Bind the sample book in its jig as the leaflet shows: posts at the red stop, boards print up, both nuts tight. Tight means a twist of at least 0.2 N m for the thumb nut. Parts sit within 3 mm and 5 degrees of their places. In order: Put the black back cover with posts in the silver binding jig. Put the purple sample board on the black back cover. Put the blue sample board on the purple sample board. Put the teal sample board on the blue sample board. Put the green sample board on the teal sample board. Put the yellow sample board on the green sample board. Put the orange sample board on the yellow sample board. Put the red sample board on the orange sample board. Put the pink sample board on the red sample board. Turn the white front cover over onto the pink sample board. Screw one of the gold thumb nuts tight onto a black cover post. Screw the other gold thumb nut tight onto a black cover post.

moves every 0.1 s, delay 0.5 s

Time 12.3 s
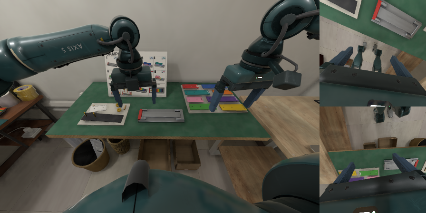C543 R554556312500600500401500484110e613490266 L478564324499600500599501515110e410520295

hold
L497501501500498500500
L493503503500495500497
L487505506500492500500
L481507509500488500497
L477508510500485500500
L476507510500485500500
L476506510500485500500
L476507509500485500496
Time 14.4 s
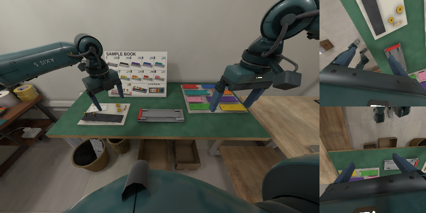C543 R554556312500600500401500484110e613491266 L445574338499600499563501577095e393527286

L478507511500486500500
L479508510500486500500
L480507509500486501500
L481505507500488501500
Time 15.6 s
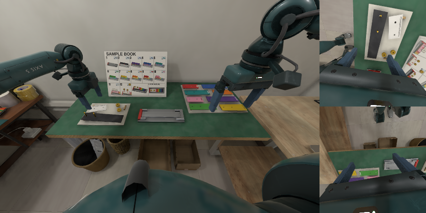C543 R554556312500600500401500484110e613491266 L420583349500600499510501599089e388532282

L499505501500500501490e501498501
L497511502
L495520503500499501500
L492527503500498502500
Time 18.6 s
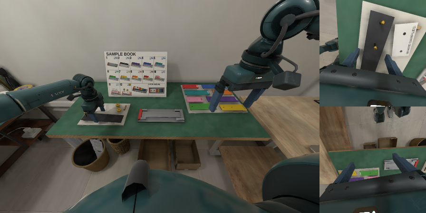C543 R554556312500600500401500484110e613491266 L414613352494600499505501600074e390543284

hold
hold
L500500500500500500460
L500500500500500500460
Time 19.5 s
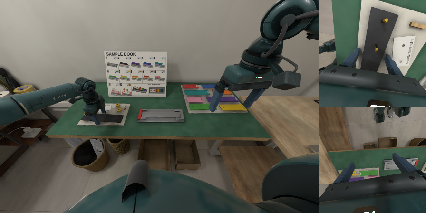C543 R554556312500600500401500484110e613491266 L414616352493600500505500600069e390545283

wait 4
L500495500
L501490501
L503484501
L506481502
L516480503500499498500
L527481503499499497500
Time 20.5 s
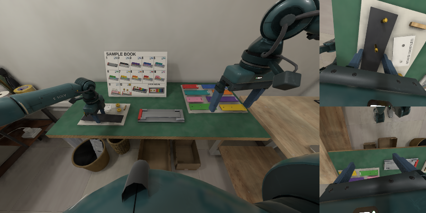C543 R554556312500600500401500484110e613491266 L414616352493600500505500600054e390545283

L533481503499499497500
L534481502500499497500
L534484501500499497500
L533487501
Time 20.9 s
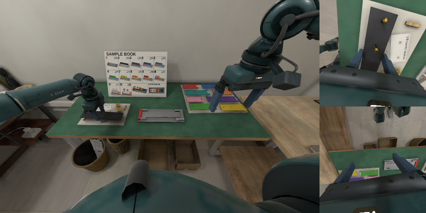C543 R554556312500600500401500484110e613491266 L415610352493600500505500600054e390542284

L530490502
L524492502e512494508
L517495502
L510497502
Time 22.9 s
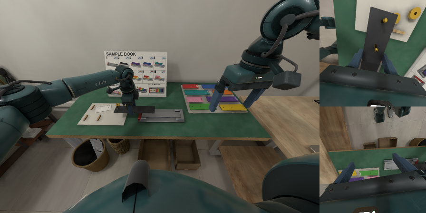C543 R554556312500600500401500484110e613491266 L463605357499600499503501600054e415541299

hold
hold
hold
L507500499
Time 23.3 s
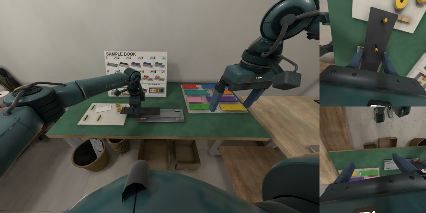C543 R554556312500600500401500484110e613491266 L469608358499600499503501600054e422543301

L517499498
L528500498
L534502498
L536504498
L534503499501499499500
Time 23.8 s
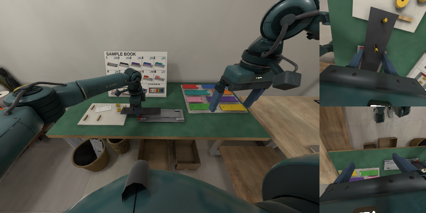C543 R554556312500600500401500484110e613491266 L469608358499600499503501600054e422544301

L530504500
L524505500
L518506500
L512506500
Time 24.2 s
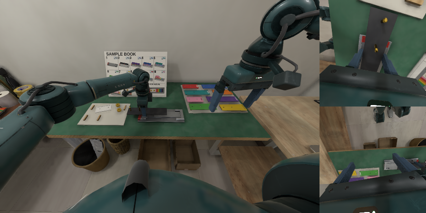C543 R554556312500600500401500484110e613491266 L480609357499600499503501600054e430544302

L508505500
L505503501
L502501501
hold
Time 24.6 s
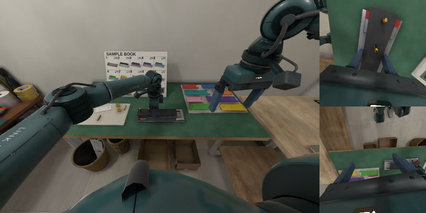C543 R554556312500600500401500484110e613490266 L493611356500600499502501600054e441546303

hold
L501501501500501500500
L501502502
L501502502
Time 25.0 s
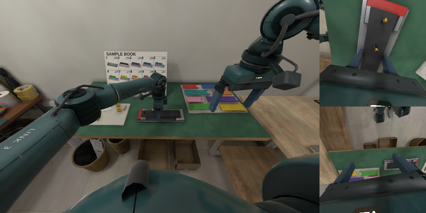C543 R554556312500600500401500484110e613491266 L498613357500600500502500600054e446547303

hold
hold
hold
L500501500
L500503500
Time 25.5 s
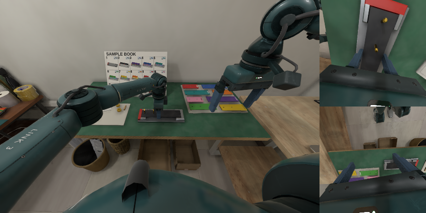C543 R554556312500600500401500484110e613491266 L498613357500600500503500600054e447547303

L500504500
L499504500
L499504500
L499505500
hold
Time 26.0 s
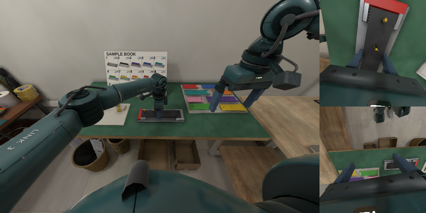C543 R554556312500600500401500484110e613491266 L498614357500600500502500600054e447547303

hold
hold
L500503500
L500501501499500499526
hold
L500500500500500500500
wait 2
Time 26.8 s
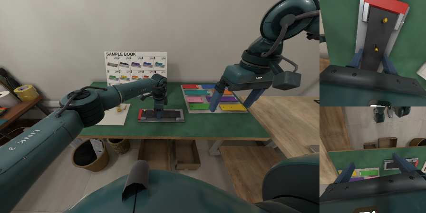C543 R554556312500600500401500484110e613491266 L498614357500600500502500600054e448548303

hold
hold
hold
hold
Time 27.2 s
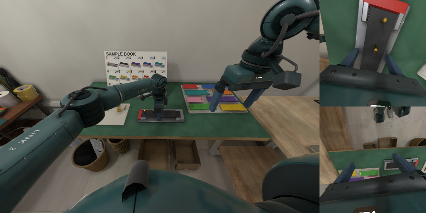C543 R554556311500600500401500484110e613491266 L498614357500600499502501600080e448548303

hold
L500494499
L500487498
L499480499
L499477500
L496479501
L493483501
L492489500
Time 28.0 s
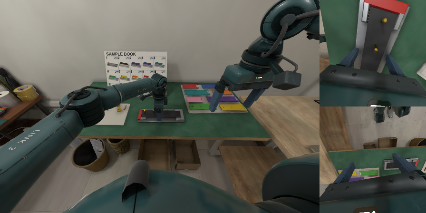C543 R554556312500600500401500484110e613491266 L498614357500600499502501600080e448547303

L495493500
L498497500
hold
hold
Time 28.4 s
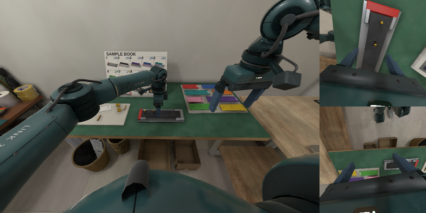C543 R554556312500600500401500484110e613491266 L497604357500600500502500600080e445543303

L492500500
L484500500
L474498500
L468496501
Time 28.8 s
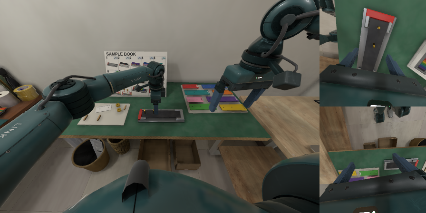C543 R554556312500600500401500484110e613491266 L495601357500600499502501600080e443541304

L470496501
L476497500
L483498499
L489498500
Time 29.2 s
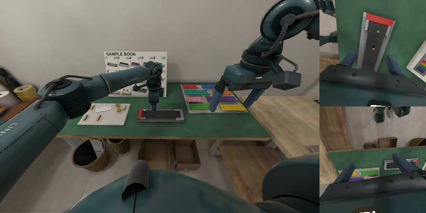C543 R554556312500600500401500484110e613491266 L491601357500600499502501600080e439541304

L495499500
L498500500
hold
L500501500
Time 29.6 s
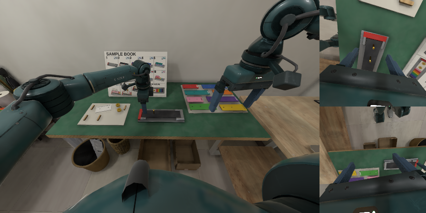C543 R554556312500600500401500484110e613491266 L479599357500600500502500600080e428540302

hold
hold
L492497496
L481494492
L468490490
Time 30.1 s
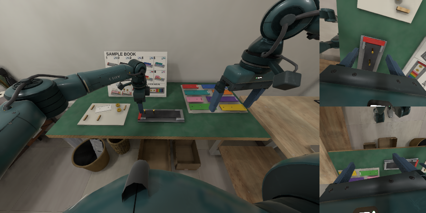C543 R554556312500600500401500484110e613491266 L476599357500600499502501600080e425539302

L460488488500499500500
L457487487
L457487486
L457487484499499500500
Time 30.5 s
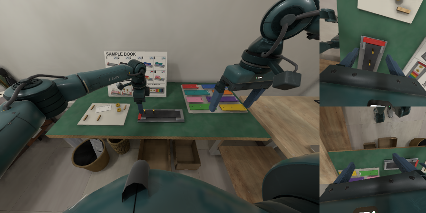C543 R554556312500600500401500484110e613491266 L475599357500600499502501600080e424539302

L458488484
L458487486
L459486487500499500500e473491478
L464488490
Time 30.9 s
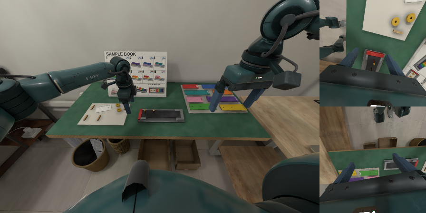C543 R554556312500600500401500484110e613491266 L461595352500600500501500600080e408536296

L471491493
L480494494
L488496496
L494498498
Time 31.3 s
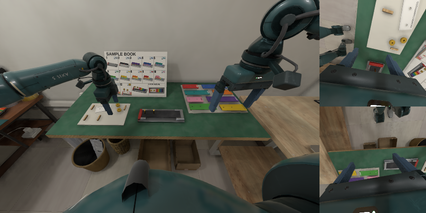C543 R554556312500600500401500484110e613491266 L440588345500600500501500600080e393534286

hold
L499500500
hold
hold
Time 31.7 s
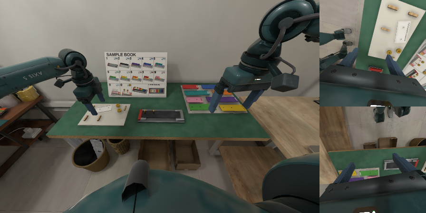C543 R555559311500600500402500482110e615493267 L427587338500600500498500600080e386535275

hold
B500499502
B501495508
B503488517
B505482527
B507477535
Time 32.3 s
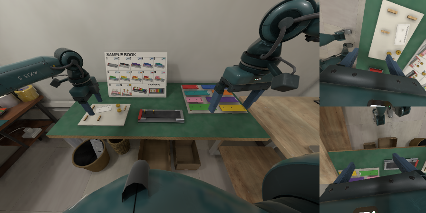C543 R555559311500600500402500482110e615493267 L425586338500600500498500600080e386535274

B508474542
B509470547
B510467551
B511466552
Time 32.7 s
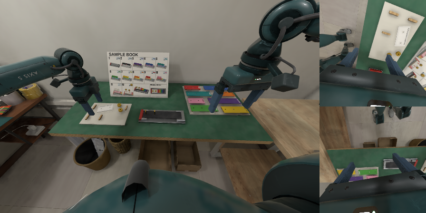C543 R555559312500600500402500481110e615493267 L425586338500600500497500600080e386535274

B511466554
B510467552
B510468550
B509471546
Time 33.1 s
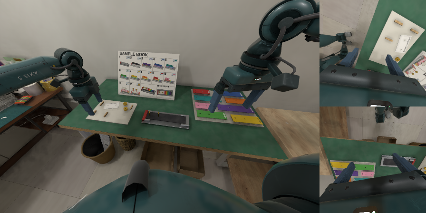C543 R555561313500600500402500481110e615494267 L426588339500600500497500600080e386536277

B508474540
B506479533
L500500500 B505484525
B503490517
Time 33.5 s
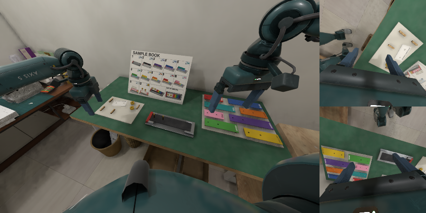C543 R556559314500600499402500482110e616493267 L427586341500600500498500600080e386535278

B501495508
hold
hold
hold
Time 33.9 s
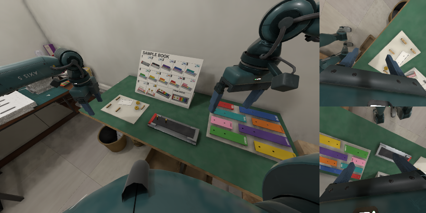C543 R557560311500600499402500482110e617493265 L427587337500600500497500600080e387535274

hold
hold
R502500502501502500500
R506500507502506501500e506508500
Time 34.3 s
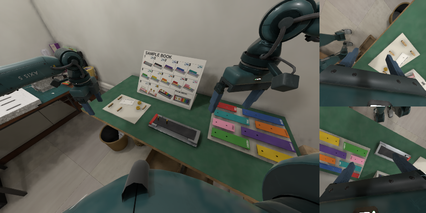C543 R557560310500600500402500482110e617493265 L428587337500600500498500600080e388535274

R511500513503511502500e511515501
R516501518503517503500e514521501
R522502522504523503500e516527500
R528504525505527503500e518533498
R535508526505532504500e520539497
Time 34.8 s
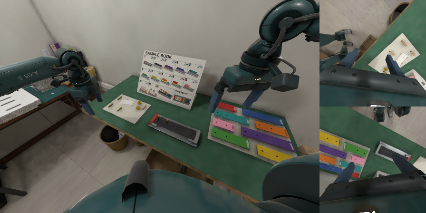C543 R557560310500600500401500484110e617493265 L428587337500600500498500600080e388535274

R541513525504537505500e519544495
R545519523502540505500e516546494
R549524519501542505500
R551530513500544504500
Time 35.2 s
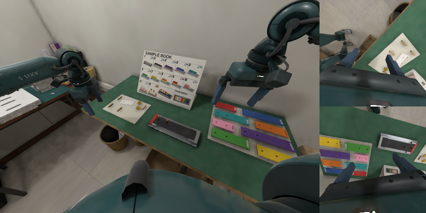C543 R564560318497600505400496508110e623503265 L428587337500600500498500600080e388535274

R551536506498545504500
R549541500496545503500e503551488
R544542494495541502500
R538542488494538501500
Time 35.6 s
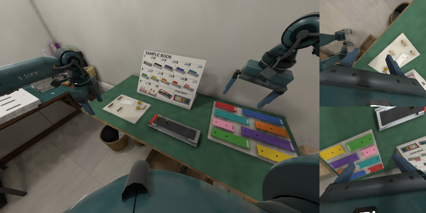C543 R581566329494599513420488559110e631521263 L428587337500600500498500600080e388535274

R531539486494534501500
R525534485494528500500e495528489
R518528486494522500500
R511520490496515500500e496516495
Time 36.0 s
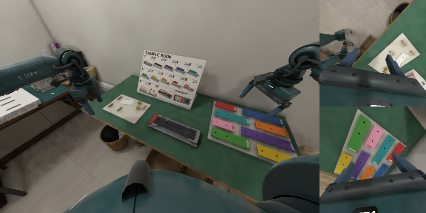C543 R604581333496599513476487596110e634544258 L428586338500600500498500600080e388535274

R507512494498509499500
R502504497
hold
hold
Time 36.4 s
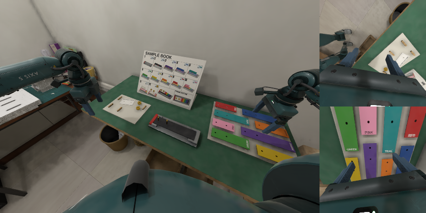C543 R619599327499600504527496596110e633561252 L428587337500600500498500600080e388535274

hold
R500503500500500500460
R500506500500500500460e501496499
R499509500499500500460
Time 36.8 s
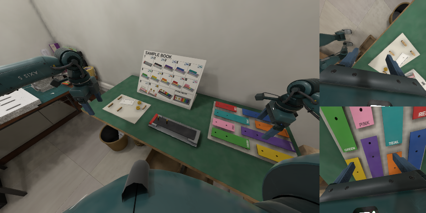C543 R622604324500600501542499591110e632565250 L428587337500600500498500600080e388535274

R498511499500500500468e502495498
R499513499500501501500
R501513500
R501513500
R500513500
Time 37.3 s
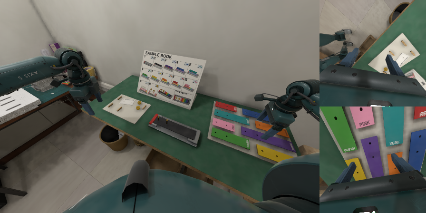C543 R622605324500600501542499591104e632564250 L428587337500600500498500600080e388535274

R499513500
R499512501
R499511500
R500509500
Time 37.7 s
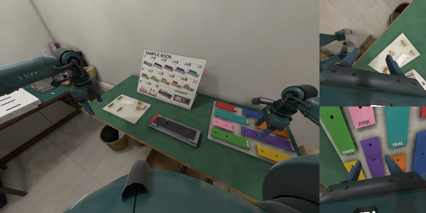C543 R622611324499600500542500591067e632563249 L428587337500600500498500600080e388535274

R500507500
R500504500
hold
hold
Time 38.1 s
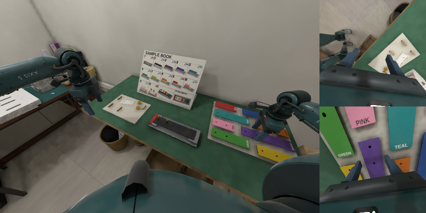C543 R621616324499600500542500591067e632564249 L428587337500600500498500600080e388535274

R500500500
hold
hold
R500498501
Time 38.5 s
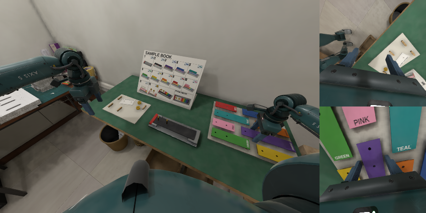C543 R621619324499600500542500591067e632565249 L428587337500600500498500600080e388535274

R501497501500501500460
R501498501500501499460
R500499500500500500460
R500500500500499500460
R500500500500500500490
R500500500500500500490
R500500500500500500490
